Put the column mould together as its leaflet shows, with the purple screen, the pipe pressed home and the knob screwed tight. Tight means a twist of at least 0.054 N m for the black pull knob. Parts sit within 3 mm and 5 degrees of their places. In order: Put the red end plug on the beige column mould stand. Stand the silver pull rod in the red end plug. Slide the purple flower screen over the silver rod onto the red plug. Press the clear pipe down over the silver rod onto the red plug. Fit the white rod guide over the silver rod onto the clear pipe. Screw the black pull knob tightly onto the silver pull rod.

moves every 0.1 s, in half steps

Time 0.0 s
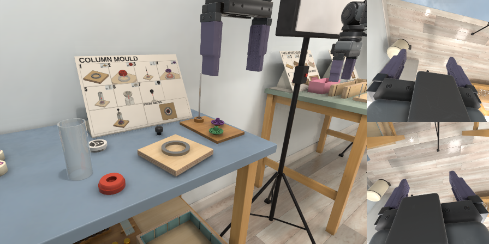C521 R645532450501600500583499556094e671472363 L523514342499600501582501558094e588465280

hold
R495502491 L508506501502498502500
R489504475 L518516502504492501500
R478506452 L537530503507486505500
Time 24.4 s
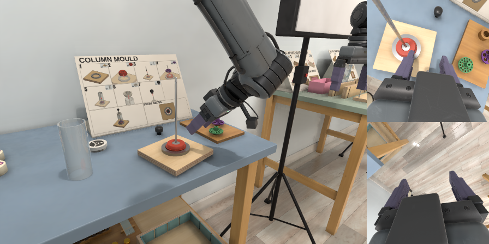C521 R636535425501600499598499517094e673465345 L511561401447573542562501578060e497463341

L548504595500534500500
L542504595500534498500e498504547
L542504593500532498500e494502549
L540504594498532498500
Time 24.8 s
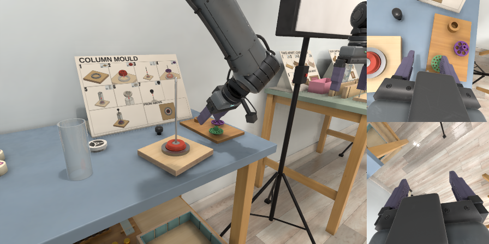C521 R636535425501600499598499517094e673465345 L523563424461573555582501558060e498464351

L538506596498534498500
L534506594500534498500
L535504588500530498500
L533502572500526498500e505498544
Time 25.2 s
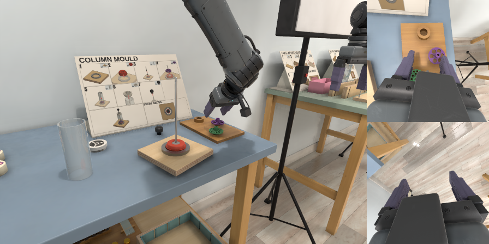C521 R636535425501600499598499517094e673465345 L532564445475574562593501536060e499465361

L525502551500518500500e502496534
L511502527498510500500
L507500509
hold
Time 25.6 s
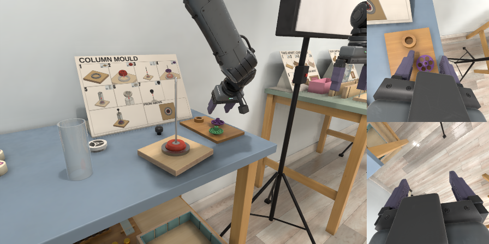C521 R636535425501600499598499517094e673465345 L535564452481575564596501527060e499464366

hold
hold
hold
L498516500
L498532502
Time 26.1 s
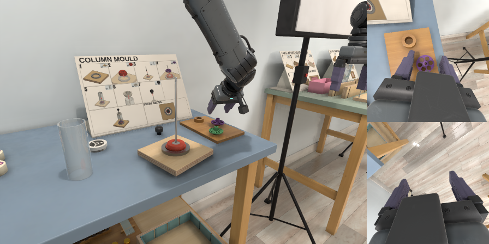C521 R636535425501600499598499517094e673465345 L535565452481575564596501527060e500465366

L500536500
L500532498
L498520498
hold
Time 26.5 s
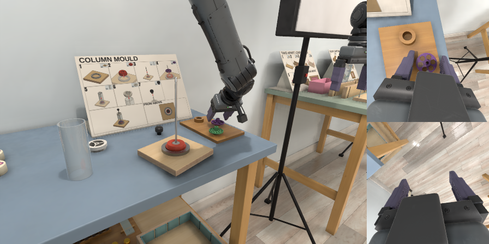C521 R636535425501600499598499517094e673465345 L535572452481575564596501527060e505467368

hold
L498498500500502500460
L500500500500502500460
L500500500500500500460
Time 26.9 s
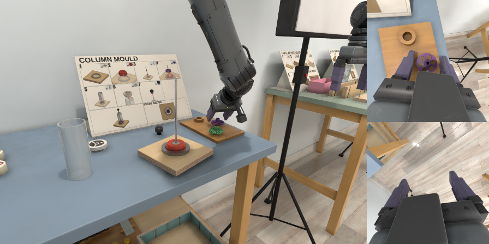C521 R636535425501600499598499517094e673465345 L535572452482575564596501527060e505466367

hold
hold
L500500500500500500460
L500500500500500500472
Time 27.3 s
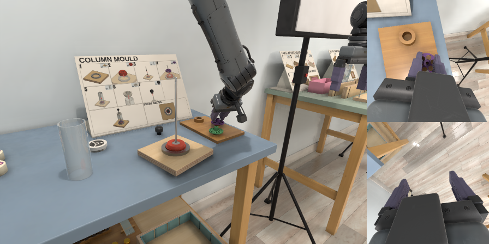C521 R636535425501600499598499517094e673465345 L535572452482575564596501527020e505466367

hold
hold
hold
hold
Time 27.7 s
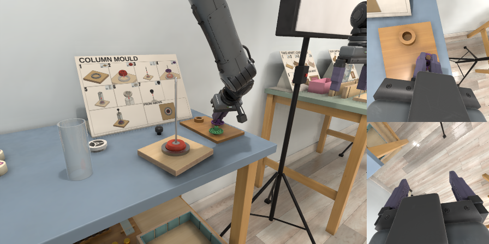C521 R636535425501600499598499517094e673465345 L535572452482575564596501527013e505466367

hold
L500498500
L500488500
L500474498
L493460489500506500500
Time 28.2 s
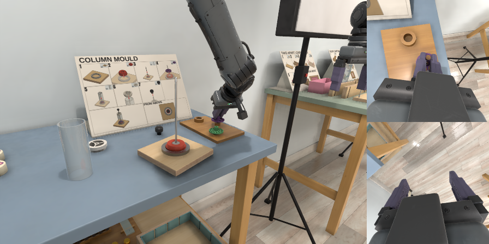C521 R636535425501600499598499517094e673465345 L535568452482575564596501526013e503466367

L487450475500514500500
L472442457500520500500e416454470
L467436444502526500500e405440464
L460432439502528500500e402428460
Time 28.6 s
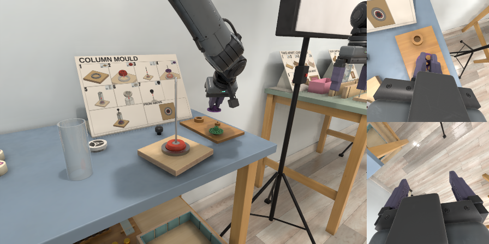C521 R636535425501600499598499517094e672465345 L529554442492574566599501510013e485456360

L458432437500530500500
L456430439500530500500
L456430437500530498500
L460430437500530498500
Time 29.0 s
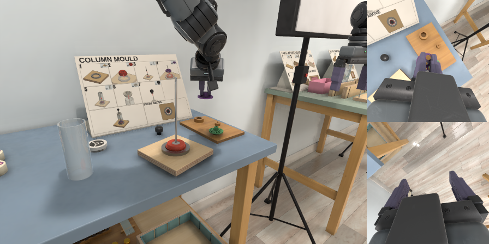C521 R636535425501600499598499517094e672465345 L519539428507575566599501488013e467437351

L460430439500530500500
L458432439500530500500
L454432437500530498500
L452434438502530498500
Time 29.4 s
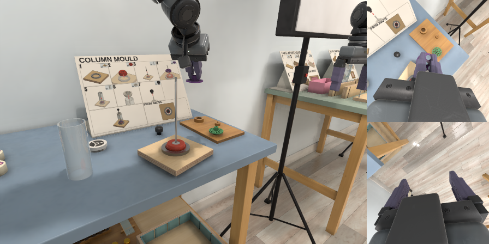C521 R636535425501600499598499517094e672465345 L510523414522575563594501466013e456414344

L454436435502530500500
L457446429500528500500
L461458428500526500500
L471474443500518500500
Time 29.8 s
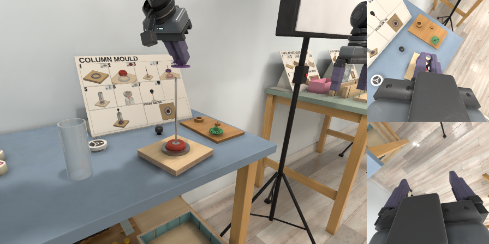C521 R636535425501600499598499517094e672465345 L502513400533575558586501450013e453391339

L481486462500510498500
L490494481
L495500495500502500500
hold
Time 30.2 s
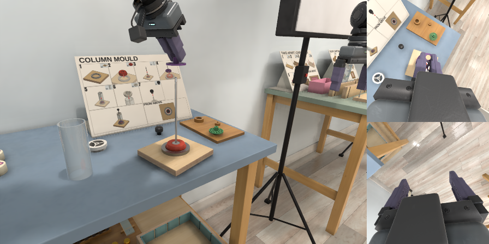C521 R636535425501600499598499517094e673465345 L499511395536574556584501445013e453387338

hold
L498512500
L498524500
L500530500
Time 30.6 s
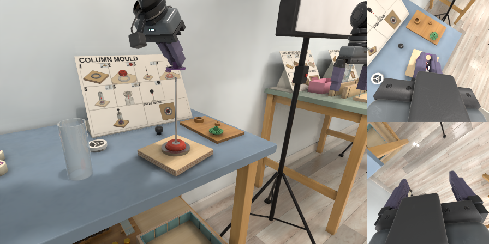C521 R636535425501600499598499517094e673465345 L499515395536574556584501445013e453390338

L500530498
L500522500
L500512500
L500506500
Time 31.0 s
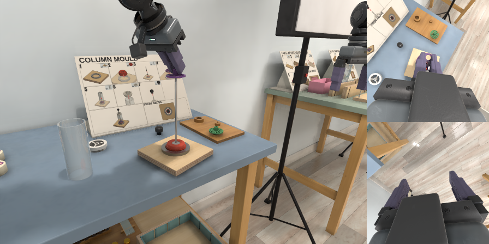C521 R636535425501600499598499517094e673465345 L499519395536574556584501445013e453394339

L500506500
L498508502
L498508502
hold
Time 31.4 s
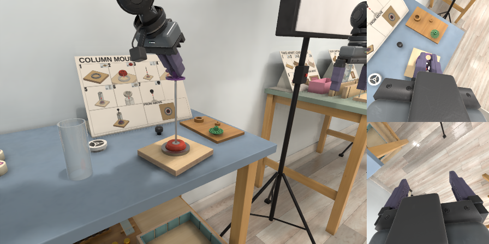C521 R636535425501600499598499517094e673465345 L499520395536574556584501445013e453396339

hold
hold
L500518500
L500540500
L502562500
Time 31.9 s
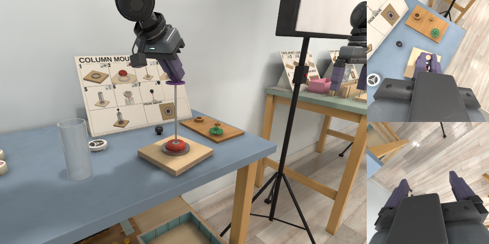C521 R636535425501600499598499517094e673465345 L499525395536574556584501445013e453400340

L500578498
L500584498
L500586500
L498586500e524574517
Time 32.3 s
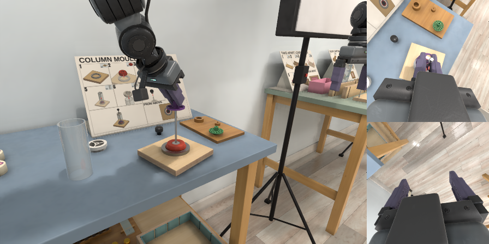C521 R636535425501600499598499517094e673465345 L499543395536574556584500445013e457416341

L498584498
L498576502
L502568500
L502548500
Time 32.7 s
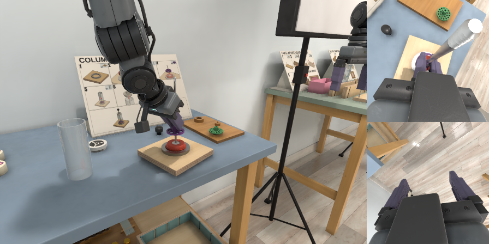C521 R636535425501600499598499517094e673465345 L499560395536574556584500445013e464432344

L500532500
L498526500
L500522500
L502514500
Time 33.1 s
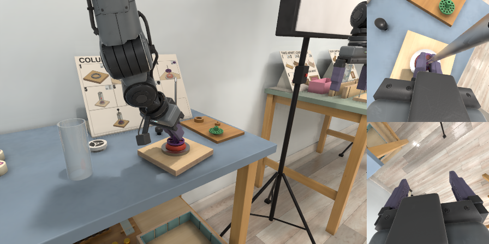C521 R636535425501600499598499517094e673465345 L499566395536574556584501445013e467437345

hold
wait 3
L500500500500500500540
L500500500500500500540
L500500500500500500540
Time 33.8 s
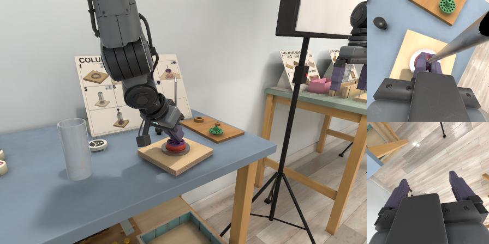C521 R636535425501600499598499517094e672465345 L499567395536574556584501445013e467438345

L500500500500500500540
L500500500500500500540
L500500500500500500540
L500500500500500500540
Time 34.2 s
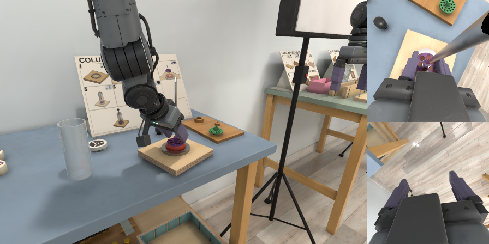C521 R636535425501600499598499517094e673465345 L499567395536574556584501445050e467438345

L500500500500500500540
L500500500500500500540
L500500500500500500527
hold
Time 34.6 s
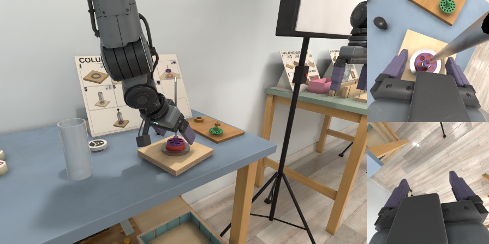C521 R636535425501600499598499517094e673465345 L499567395536574556584501445094e467438345

hold
L500500498
L492494487
L483486476
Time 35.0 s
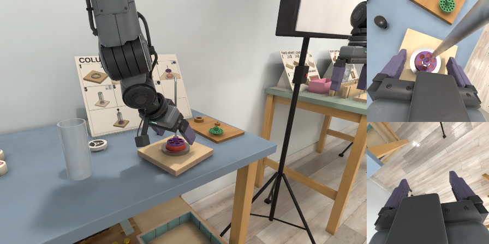C521 R637535425501600499598499517094e673465345 L498566393536575556584501445094e467437345

L470478468498500502500
L458472467494500503500
L438458470491502505500
L422446472489502507500
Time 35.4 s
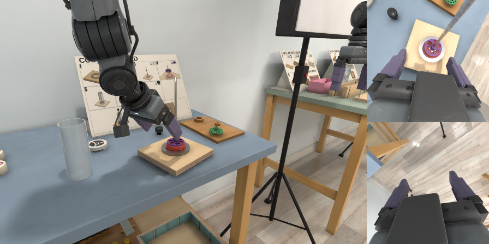C521 R637535425501600499598499517094e672465345 L486558386534579552583501445094e462428342

L416440474487502510500
L418438476485502510500
L416440474485502508500
L410446471487502508500
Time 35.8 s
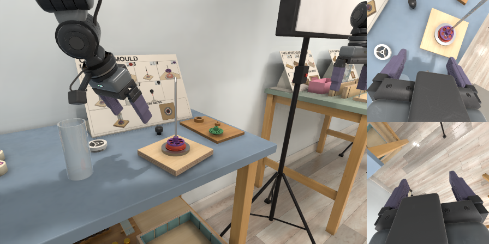C521 R636535425501600499598499517094e672465345 L467545380528586543583501444094e455409341

L403462468487502510500
L399478464485502510500
L401492464487502510500
L409500465489502507500
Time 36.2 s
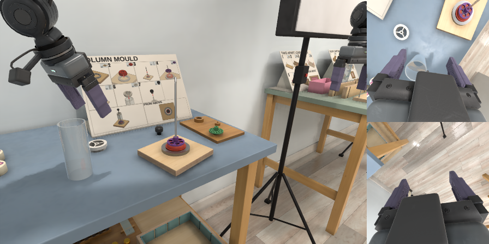C521 R636535425501600499598499517094e672465345 L446541372522591534582501443094e453402340

L430504473491502505500
L451502482493502505500
L477500491
L494500497
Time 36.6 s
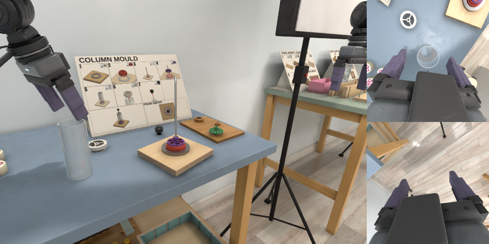C521 R636535425501600499598499517094e673465345 L437541369521593529581500442094e454403341

hold
hold
hold
L502512498
L502524498
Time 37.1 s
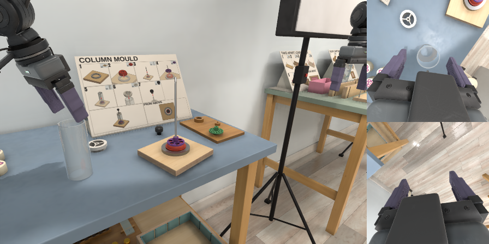C521 R636535425501600499598499517094e673465345 L437542369520593529581501442094e454404341

L504532498
L502534498
L502534500
L500526502
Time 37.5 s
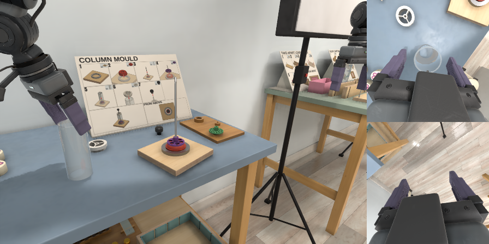C521 R636535425501600499598499517094e673465345 L438550368521593529581500442094e455412342

L500514500
hold
L500500500
hold
L500500500500500500460
L500500500500500500460
L500500500500500500460
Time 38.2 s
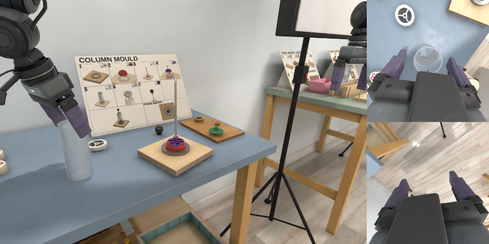C521 R636535425501600499598499517094e673465345 L437551368520593529581501442094e456414342

hold
L500500500500500500462
hold
hold
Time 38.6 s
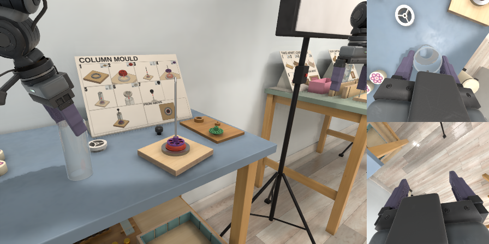C521 R636535425501600499598499517094e673465345 L437551368520593529581501442060e456414342

hold
L500498500
L502482502
L506462503
L519440508500498500500
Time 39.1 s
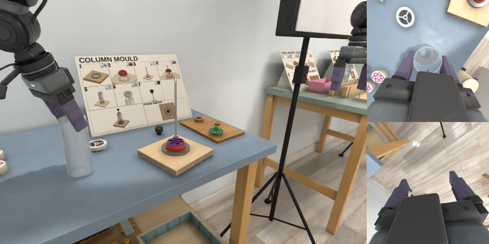C521 R636535425501600499598499517094e672465345 L438547369520593529581501442060e455409341

L538424515500498500500
L549418522500498500500
L554418529
L556416531500498498500e502422484
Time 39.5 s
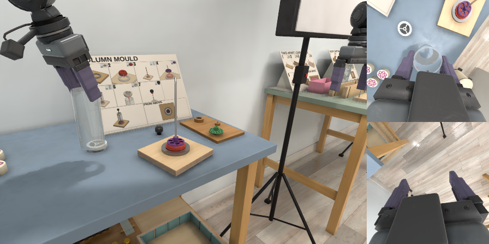C521 R636535425501600499598499517094e672465345 L448530373519594529582501443060e452389339

L556414531
L558416531502498498500
L562418530
L563418532500498500500
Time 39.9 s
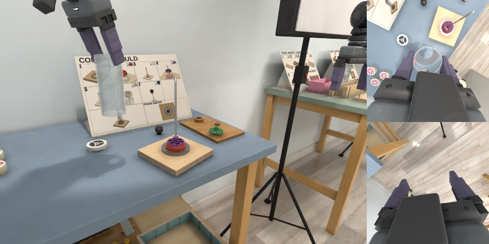C521 R636535425501600499598499517094e672465345 L461511380519593530583501445060e455373335

L561418533500498500500
L567422534500498498500
L575428533500498498500
L585442534
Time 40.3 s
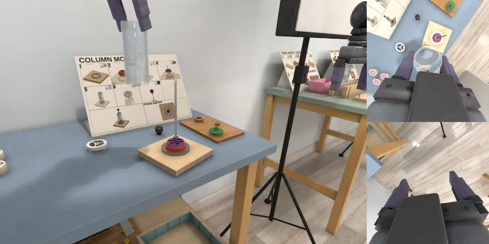C521 R636535425501600499598499517094e672465345 L474496386518594530584501446060e459360332

L591456531502498500500
L586478525
L573498517500498498500
L548526510500498498500
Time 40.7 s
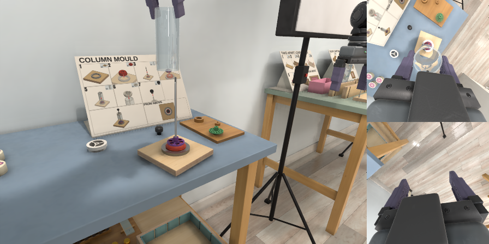C521 R636535425501600499598499517094e673465345 L494488393518594530585501447060e458361332

L523548505
L508570501
L502582500
L502586498
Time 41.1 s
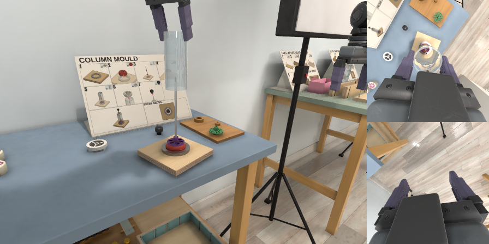C521 R636535425501600499598499517094e673465345 L497503393518593531585501448060e454376337

L500584500
L500586500
L502588498
L500586498
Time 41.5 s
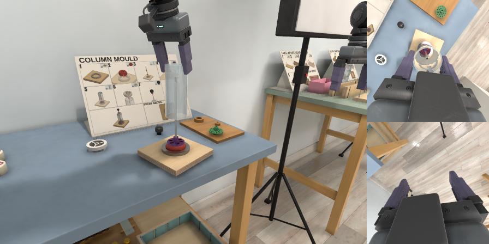C521 R636535425501600499598499517094e673465345 L498522393518593531585500448060e452394341

L496580499
L498564496
L500544496
L498520500
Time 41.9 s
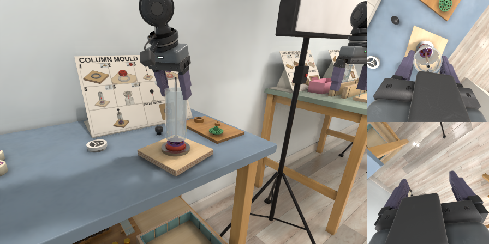C521 R636535425501600499598499517094e673465345 L497536393518593531585501448060e454406343

hold
hold
L500500500
hold
L500502500
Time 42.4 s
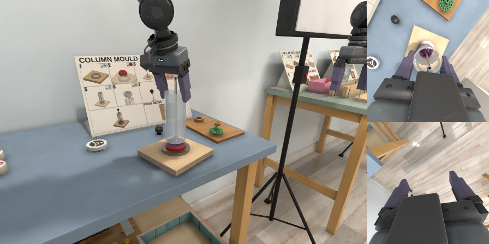C521 R636535425501600499598499517094e673465345 L497538393518593531585501448060e454407343

L500506500
L500508500
L500506500
L500506500
